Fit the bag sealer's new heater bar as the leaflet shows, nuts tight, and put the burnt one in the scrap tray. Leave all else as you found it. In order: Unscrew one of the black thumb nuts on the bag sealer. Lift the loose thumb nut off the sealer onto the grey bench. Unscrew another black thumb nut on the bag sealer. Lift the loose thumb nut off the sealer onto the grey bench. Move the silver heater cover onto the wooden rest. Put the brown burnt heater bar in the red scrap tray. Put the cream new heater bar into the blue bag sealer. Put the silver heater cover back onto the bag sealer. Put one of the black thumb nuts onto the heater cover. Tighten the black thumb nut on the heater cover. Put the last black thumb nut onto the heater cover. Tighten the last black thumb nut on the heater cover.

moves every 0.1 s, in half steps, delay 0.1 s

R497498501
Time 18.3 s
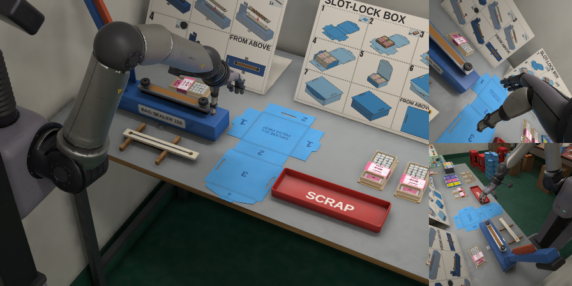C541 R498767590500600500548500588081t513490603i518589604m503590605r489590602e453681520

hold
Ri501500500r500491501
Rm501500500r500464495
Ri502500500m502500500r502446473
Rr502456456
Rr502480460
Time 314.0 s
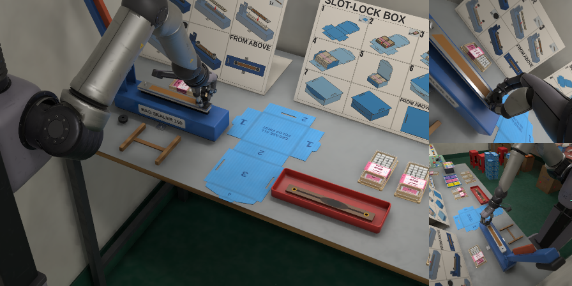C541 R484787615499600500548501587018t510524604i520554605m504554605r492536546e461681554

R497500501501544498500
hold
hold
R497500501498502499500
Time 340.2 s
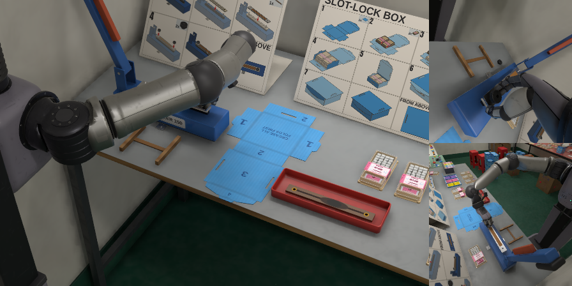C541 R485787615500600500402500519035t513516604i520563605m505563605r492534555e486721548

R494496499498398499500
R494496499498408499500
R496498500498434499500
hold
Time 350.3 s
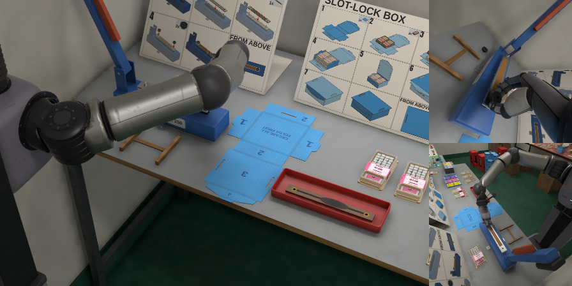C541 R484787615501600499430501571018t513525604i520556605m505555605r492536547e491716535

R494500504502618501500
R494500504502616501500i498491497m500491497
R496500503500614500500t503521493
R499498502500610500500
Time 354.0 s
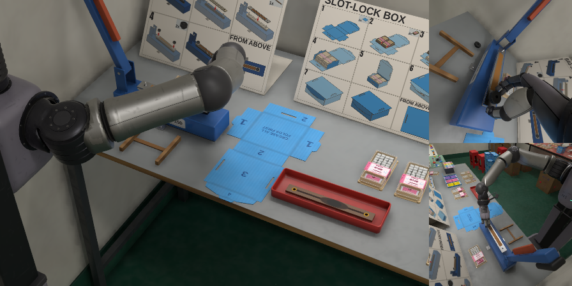C541 R485787615501600499428501569035t512515604i520564605m505563605r492534555e491716534

R493498501499372502500
R494498499500380500500
R495498497500386500500
R495498497500396500500
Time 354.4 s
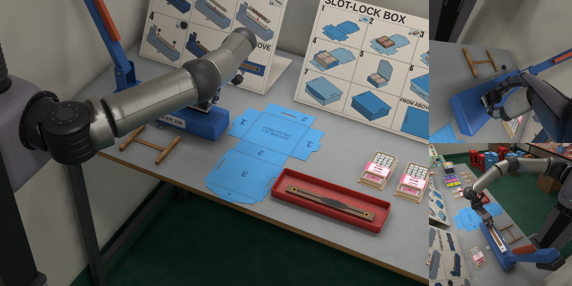C541 R485787615500600500400500504035t512515604i520564606m505563605r492534555e484723551

R495498497498406499500
R494496499498432499500
R496496500499460497500
hold
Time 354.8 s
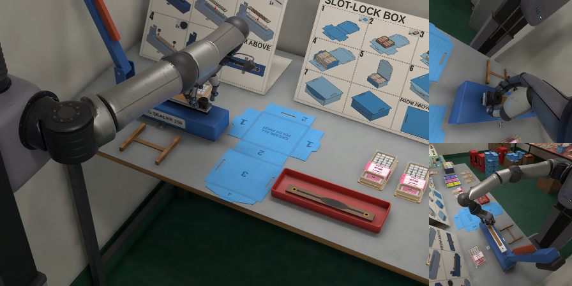C541 R485787615499600500413499451035t512515604i520564606m505563605r492534555e472728565

hold
hold
hold
hold
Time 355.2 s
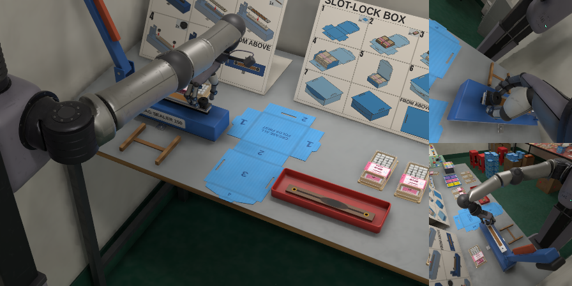C541 R485787615500600500416500445035t512515604i520564606m505563605r492534555e470729567

Rt500501500i500497499m500499500
Rt500510500i500489499m500491500
Rt500512500i500488500m500489500
Rt500504500i500497500m500497500
Rt501506498i499498499m500499499r500500499
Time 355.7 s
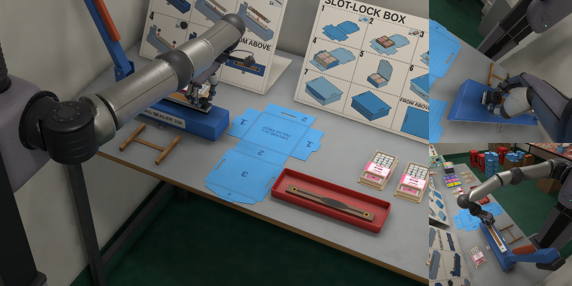C541 R484787615500600500416500445022t512522604i520557605m505556605r492534555e470729567

Rt502518494i499493497m500494497r500500497
Rt503527488i498487495m500488494
Rt503525490
Rt504526489i498484495m499486494r500500498
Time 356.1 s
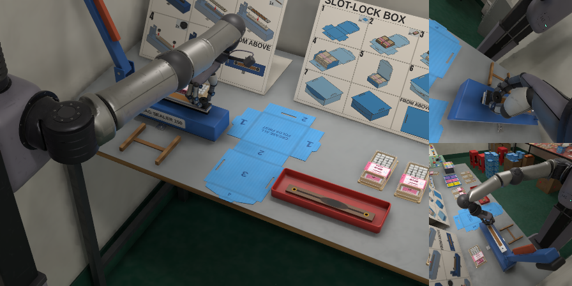C541 R485787615500600500416500445018t512525603i520556605m505556604r492534553e470729567

R496496498500516500500r500500498
R496498498500540500500m499487495r500500498
R498498499500564500500r500500498
R499498497500580500500
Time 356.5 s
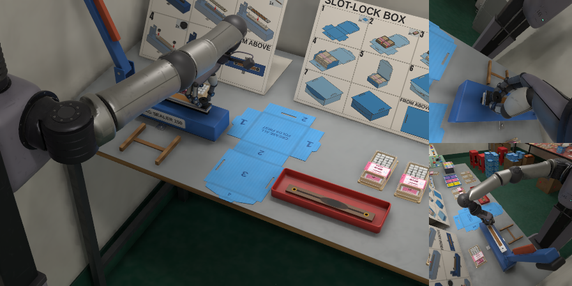C541 R484787615500600500410500456017t511525604i521555605m504554604r492534551e472728565

R499498497500592500500t506527488r500500498e571478412
R498498499500600500500
R498498499502606501500
R498498499502612501500t509526489r500501499
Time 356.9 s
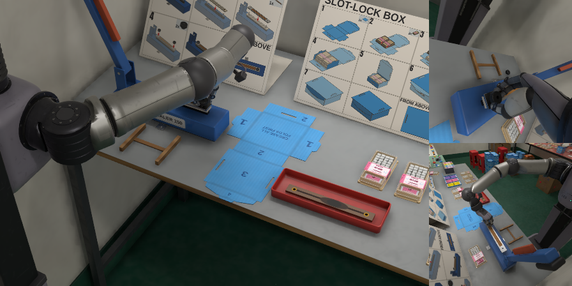C541 R485787615501600499400501506016t508526603i521555605m504554604r492534549e483724553

R498498499502616501500
R497498501502620501500
R497498501502622501500t511526489r500501499
R497498501502622501500
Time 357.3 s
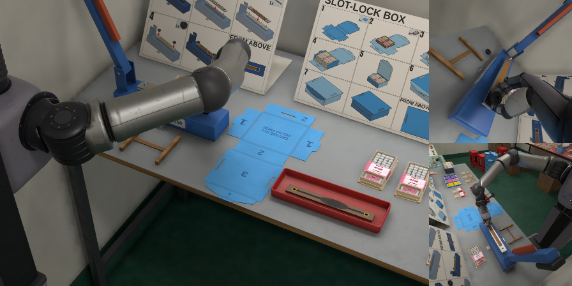C541 R484787615501600499424501565016t508526603i521554605m504555604r492535548e491718536

R496498503502618501500
R494500504502614501500t513527489
R495500502501610503500
R494498499500606500500t517527488i496486495m501491496
